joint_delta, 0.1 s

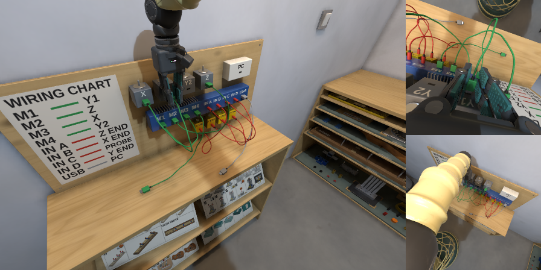R joints 149 6 18 94 -17 -59 22, 768 -114 1108, 0 0 -100, 0 100 0, 19. Torso joints 584. Camera 278 96 1387, 64 -42 -64, -55 -84 1

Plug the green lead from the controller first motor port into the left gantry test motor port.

R498499500496500498499481
